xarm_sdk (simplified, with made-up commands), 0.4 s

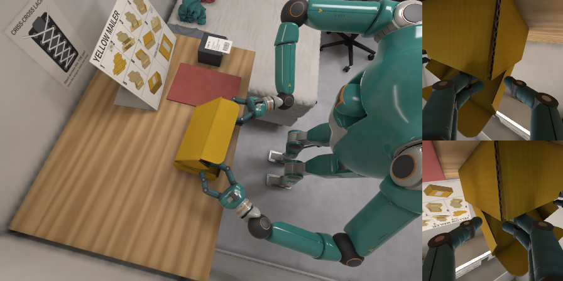R 547 83 97, 89 45 -3, -45 89 7, 30, tips 0 -25 145, 12 22 147, -12 22 146. L 566 313 99, 81 -58 -2, 58 81 -7, 32, tips 0 27 145, 12 -22 147, -12 -22 146. Base. Camera 562 443 741, 3 -35 -94, -98 -22 5
right.set_servo_cartesian([546.6, 83.1, 96.5, 111.6, 85.7, 138.3])
right.set_gripper_position(205)
right.move_thumb(0.0, -25.3, 145.0)
right.move_index(11.5, 21.8, 146.6)
right.move_middle(-11.5, 22.4, 146.3)
left.set_servo_cartesian([566.2, 312.8, 98.8, -107.5, 85.7, -143.0])
left.set_gripper_position(213)
left.move_thumb(0.0, 26.8, 145.1)
left.move_index(11.5, -22.2, 147.2)
left.move_middle(-11.5, -21.6, 146.5)
base.move(0.0, 0.0, 0.0)

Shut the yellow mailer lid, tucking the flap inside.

right.set_servo_cartesian([529.7, 67.8, 99.9, 111.2, 85.8, 137.9])
right.set_gripper_position(247)
right.move_thumb(0.0, -27.7, 145.2)
right.move_index(11.5, 26.7, 146.4)
right.move_middle(-11.5, 26.4, 146.4)
left.set_servo_cartesian([550.8, 331.0, 100.9, -107.8, 85.7, -143.3])
left.set_gripper_position(248)
left.move_thumb(0.0, 27.2, 145.0)
left.move_index(11.5, -26.3, 147.0)
left.move_middle(-11.5, -25.7, 146.4)
